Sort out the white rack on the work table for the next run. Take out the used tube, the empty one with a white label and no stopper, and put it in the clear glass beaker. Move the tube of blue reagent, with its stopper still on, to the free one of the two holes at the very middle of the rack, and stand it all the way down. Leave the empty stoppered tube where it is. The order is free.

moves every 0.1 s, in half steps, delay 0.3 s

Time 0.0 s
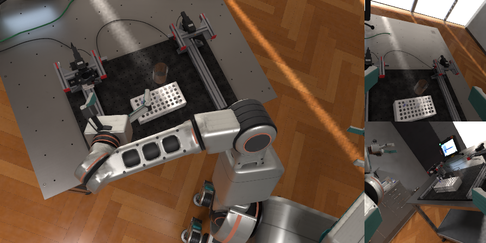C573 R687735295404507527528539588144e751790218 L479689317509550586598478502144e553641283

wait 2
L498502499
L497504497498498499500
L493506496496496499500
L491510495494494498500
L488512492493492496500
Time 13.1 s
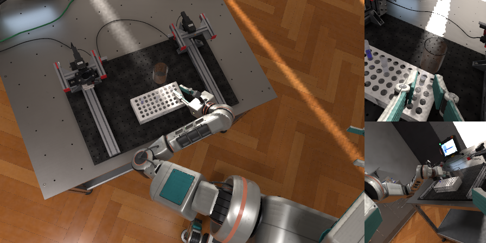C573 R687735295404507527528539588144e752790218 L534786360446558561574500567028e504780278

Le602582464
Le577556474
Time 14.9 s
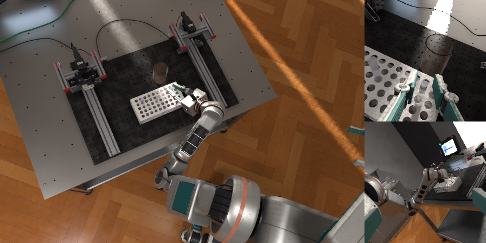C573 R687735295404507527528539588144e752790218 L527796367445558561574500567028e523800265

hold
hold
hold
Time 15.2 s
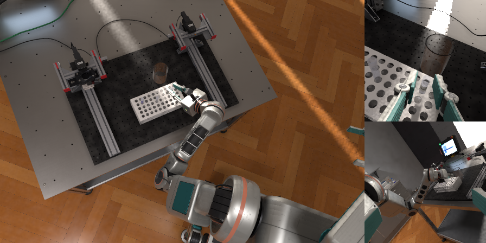C573 R687735295404507527528539588144e752790218 L527796367445558561574500567028e523800265

hold
hold
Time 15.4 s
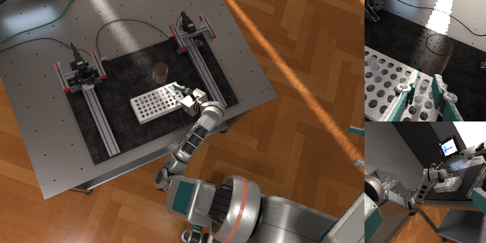C573 R687735295404507527528539588144e752790218 L527796367445558561574500567011e523800265

L500478500500500500497
L500454500e489484528
L500420500e483470551
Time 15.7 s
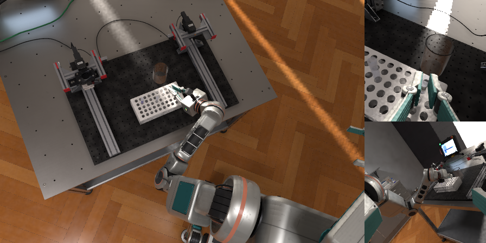C573 R687735295404507527528539588144e752790218 L527796367445558561574500567012e523800265

L500400500e478458568
L499388504e484452581
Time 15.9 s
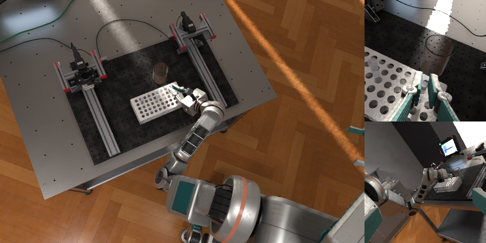C573 R687735295404507527528539588144e752790218 L527793367445558561574500567012e523799267

L494388513e516466582
L480408538497500497500e554484578
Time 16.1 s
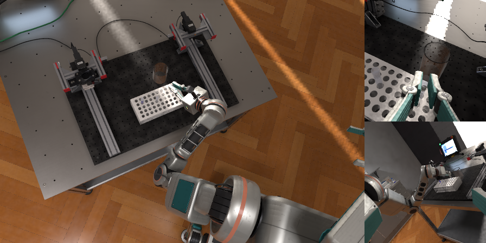C573 R687735295404507527528539588144e752790218 L527783367445557561574500567012e521796272

L464436567495500496500e559488572
L449470590494500495500
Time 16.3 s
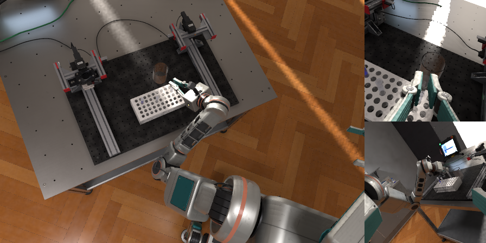C573 R687735295404507527528539588144e752790218 L527775367445557561574500567012e520792279

L442492601494500495500
L447504592495500496500
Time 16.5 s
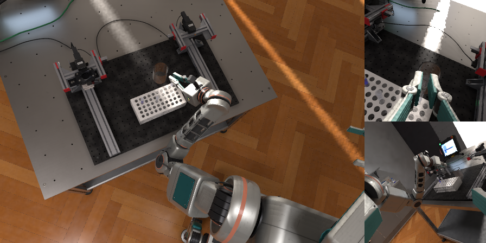C573 R687735295404507527528539588144e751790218 L525768372446559560574500567012e526791286

L460506574498500496500
L477506546
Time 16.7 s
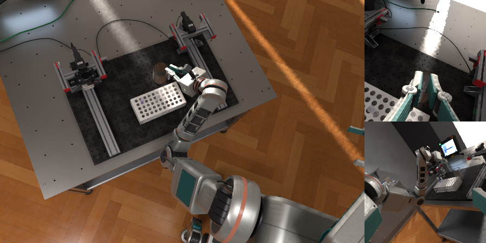C573 R687735295404507527528539588144e751790218 L518767383447562558574500567012e529789291

hold
hold
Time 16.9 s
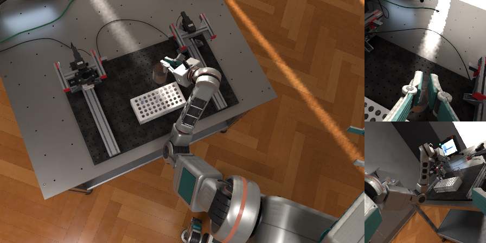C573 R687735295404507527528539588144e752790218 L516768388448563557574501567012e531787295

hold
L500500500
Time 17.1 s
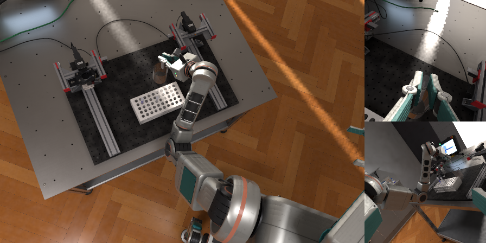C573 R687735295404507527528539588144e752790218 L514768390448564557574500567012e532787296

L500506500
L498536499
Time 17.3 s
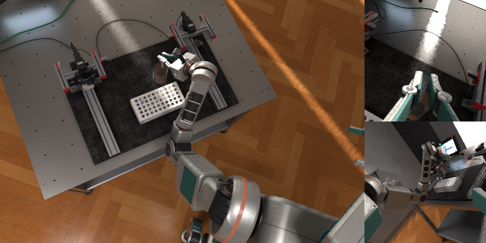C573 R687735295404507527528539588144e752790218 L514768390448563558574500567012e532787295

L498572499e514534462
L497596500
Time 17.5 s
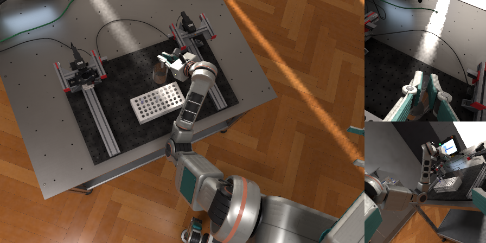C573 R687735295404507527528539588144e752790218 L514768390448563558574500567012e532787295

L499602502
L500596500
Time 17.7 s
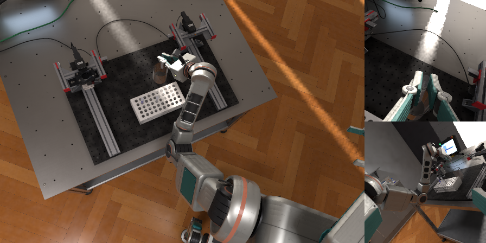C573 R687735295404507527528539588144e752790218 L514775390448563558574500567012e533790293

L501586498
L500566497
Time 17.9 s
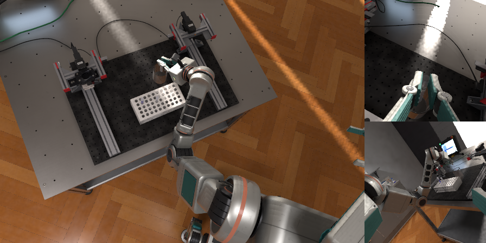C573 R687735295404507527528539588144e752790218 L514782390448563558574500567012e535794288

L500544500
L500526500e496506489
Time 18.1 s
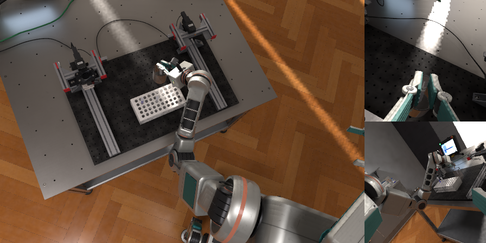C573 R687735295404507527528539588144e752790218 L514791390448563558574500567012e538797284

L500514500e494502495
L500508500499500502500e494500498
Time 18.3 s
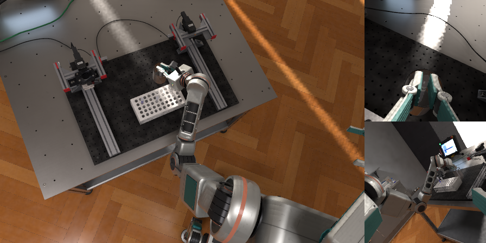C573 R687735295404507527528539588144e752790218 L514795390448563558574499567012e539799282

L500502500
hold
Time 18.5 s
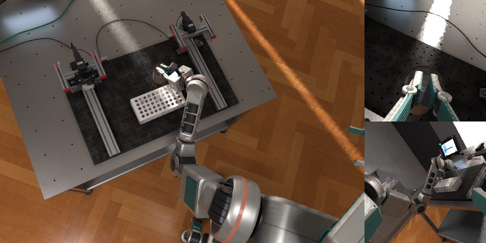C573 R687735295404507527528539588144e752790218 L514796390448563558574500567012e538799281

hold
L500500500500500500509
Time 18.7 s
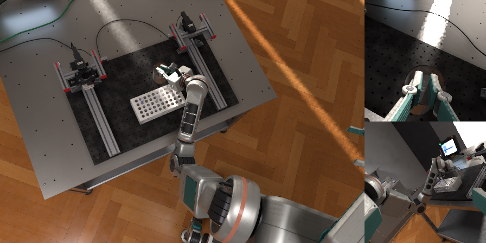C573 R687735295404507527528539588144e752790218 L514796390448563558574500567012e538799281

hold
hold
hold
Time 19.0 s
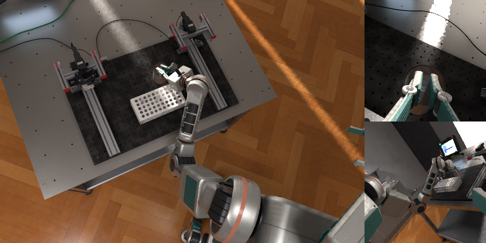C573 R687735295404507527528539588144e752790218 L514796390448563558574500567012e538799281

hold
hold
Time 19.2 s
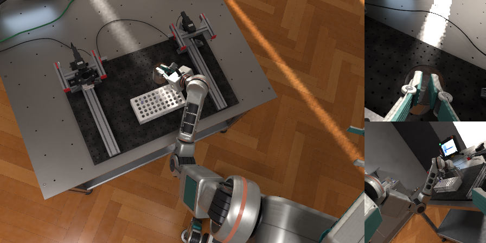C573 R687735295404507527528539588144e752790218 L514796390448563558574500567021e538799281

hold
L504476495
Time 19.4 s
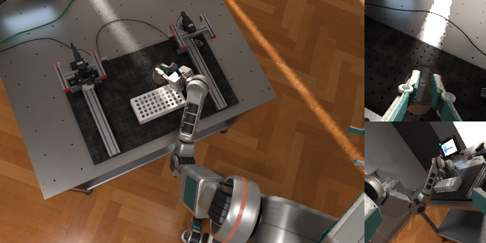C573 R687735295404507527528539588144e752790218 L514796390448563558574500567021e538799281

L506450490500500500507
L505422473
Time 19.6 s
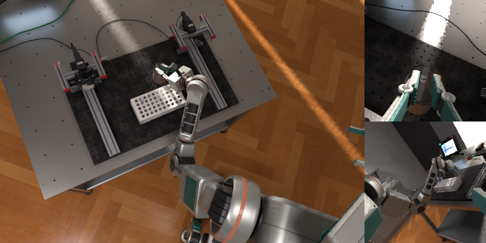C573 R687735295404507527528539588144e752790218 L514796390448563558574500567021e538799281

L499414452
L483440422500498500500e456496478
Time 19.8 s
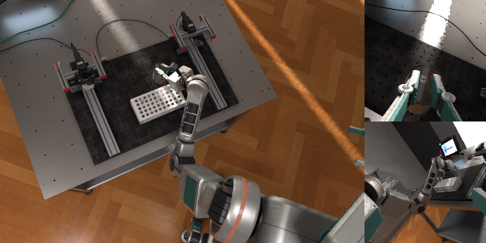C573 R687735295404507527528539588144e752790218 L515791389448563558574500567021e538798282

L467474398500496500500e449512440
L456502383502494501500e452524409
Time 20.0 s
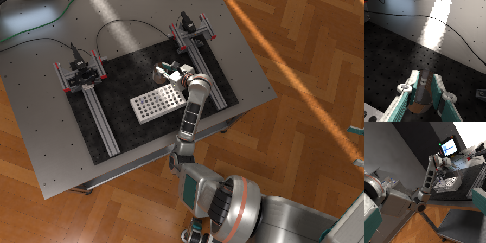C573 R687735295404507527527539588144e752790218 L515786386448563558574500567028e536797283

L449510378
L448512376500494503500
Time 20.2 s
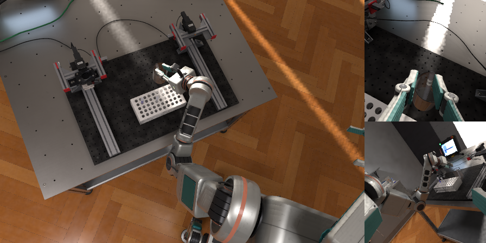C573 R687735295404507527527539588144e752790218 L512782376447562558574500568028e532797279

L449514378500494503500
L455512393499494502500e484516399
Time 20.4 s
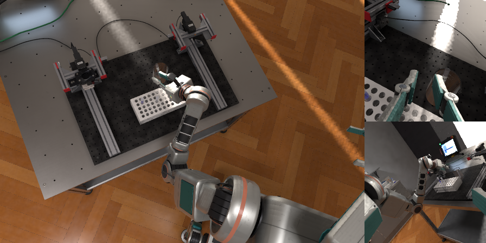C573 R687735295404507527527539588144e752790218 L507783365446561558573499569028e528800270

L464510413499494502500e488510419
L476506448e492504451
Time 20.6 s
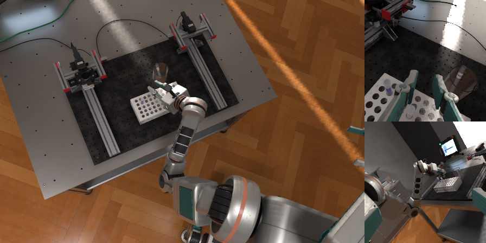C573 R687735295404507527527539588144e752790218 L504783357445561557572499569028e526802261

Le495502478
hold
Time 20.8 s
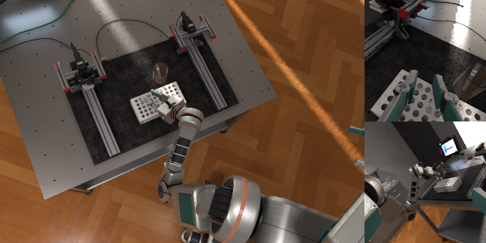C573 R687735295404507527527539588144e751790218 L500784348444561557571500570028e525803253

L498502499
hold
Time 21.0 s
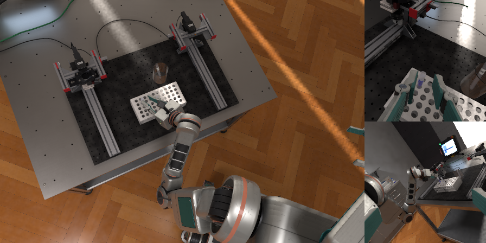C573 R687735295404507527527539588144e751790218 L500785346444561556571500571028e525804250

L500504500
L493522508
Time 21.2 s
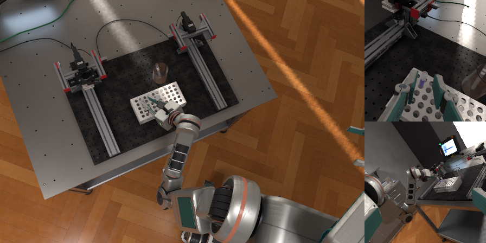C573 R687735295404507527527539588144e751790218 L499785346444561556570500571028e525804250

L487542512
L481554516
L481554516
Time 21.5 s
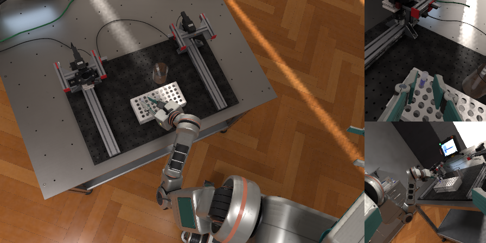C573 R687735295404507527528539588144e751790218 L499786346443561556570500571028e525804249

L484546515
L490536512
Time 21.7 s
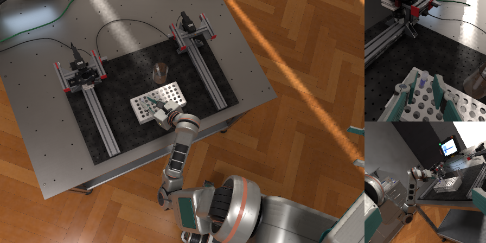C573 R687735295404507527528539588144e752790218 L498790348443561555570500571028e528805248

L492524509
L496514505e502502491
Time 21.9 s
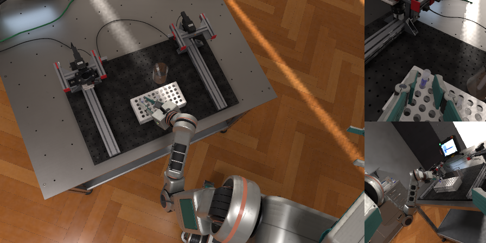C573 R687735295404507527528539588144e752790218 L496794349443561555570500571028e531806246

L496508502e498500496
Le498500496
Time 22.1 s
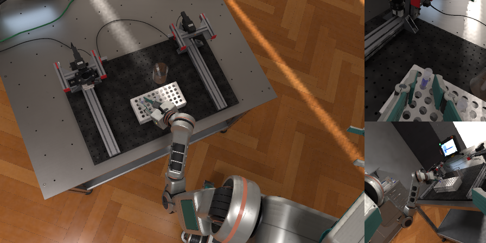C573 R687735295404507527528539588144e752790218 L495797350443561555570500571028e532807245

hold
L500500500500500500481
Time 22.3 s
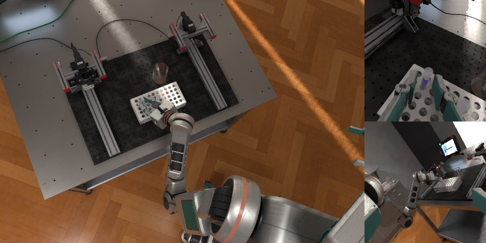C573 R687735295404507527528539588144e752790218 L495798350443561555570500571028e532807245

hold
hold
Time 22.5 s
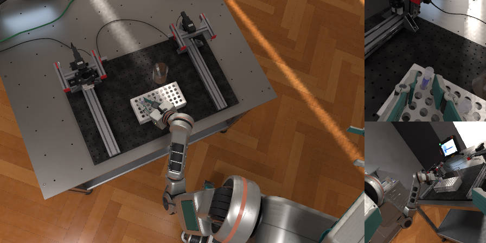C573 R687735295404507527528539588144e752790218 L495798350443561556570500571028e532807245

hold
hold
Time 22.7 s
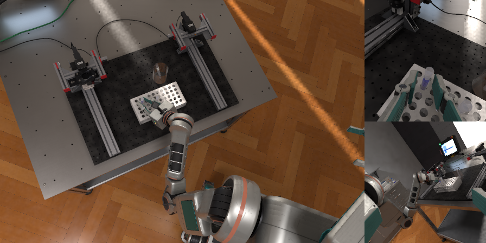C573 R687735295404507527528539588144e752790218 L495798350443561556570500571020e532807245

hold
L502476501
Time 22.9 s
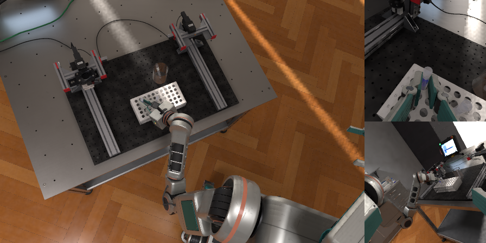C573 R687735295404507527528539588144e752790218 L495798350443561556570500571012e532807245

L502452501
L500418500
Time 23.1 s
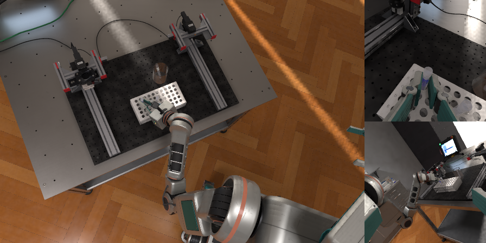C573 R687735295404507527528539588144e752790218 L495798350443561556570500571012e532807245

L498398499500498500500e431462562
L500384500e412446575
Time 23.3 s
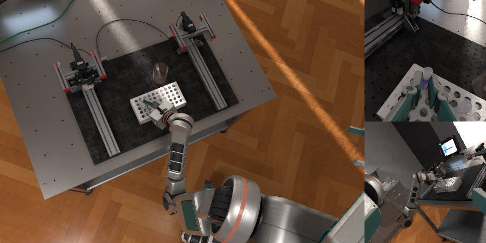C573 R687735295404507527528539588144e752790218 L495795350443561556570500571012e531806246

L503384503500496500500e397428580
L509408508498488499500e398418579
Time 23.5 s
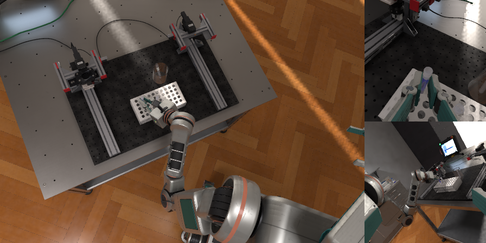C573 R687735295404507527528539588144e751790218 L495789350443561556570500571012e526804251

L512436510500480500500e436434577
L515460516500474500500e512476587
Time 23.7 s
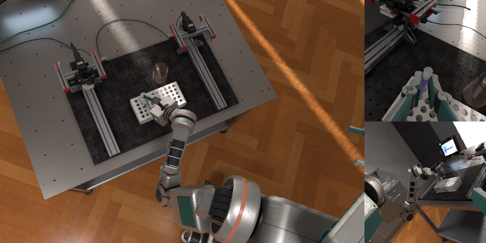C573 R687735295404507527528539588144e751790218 L495777350443560555570500572012e518799258

L520476520501468498500e607524602
L527484523501462498500e670542612
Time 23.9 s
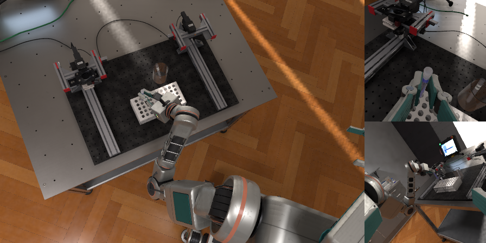C573 R687735295404507527528539588144e752790218 L496771351441560553567500574012e510792264

L533494523500458500500e690534605
L537498521499456502500e674512589
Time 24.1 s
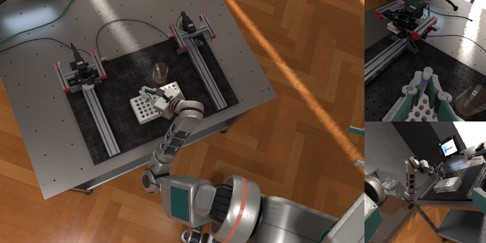C573 R687735295404507527528539588144e752790218 L497768352437560549561500579012e516792272

L536500520499456502500e649494572
L534500521500456503500e631482562
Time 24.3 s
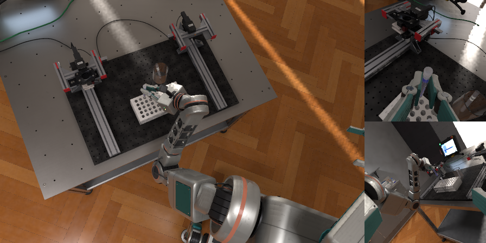C573 R687735295404507527528539588144e752790218 L499767354433561541552499586012e532796282

L534500521500456503500e618474556
L536500523500456503500e608466553
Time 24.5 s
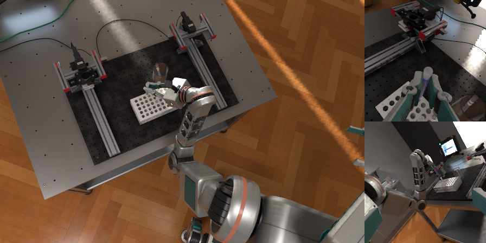C573 R687735295404507527528539588144e752790218 L502767356428561532540499592012e546796289

L541500517499456502500e604460547
L546502508500458500500e605458537
